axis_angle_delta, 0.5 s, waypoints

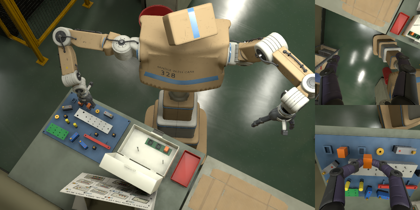R 134 -514 73, 1 0 -100, 40 92 0, 13, tips 0 -15 144, 0 15 145. L 376 372 517, 0 0 -100, 0 -100 0, 126, tips 0 75 146, 0 -74 147. Base. Camera 882 -37 1718, -43 -5 -90, -8 100 -1

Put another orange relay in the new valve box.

right position: 13.0 13.4 5.0; rotation: 0.12 0.98 0.16 0.3; gripper: 0.0; thumb: 0.0 2.6 -1.5; index: 0.0 -3.9 -2.5
left position: 0.2 0.0 0.0; rotation: -0.98 -0.19 0.02 0.1
base: 0.0 0.0 0.0
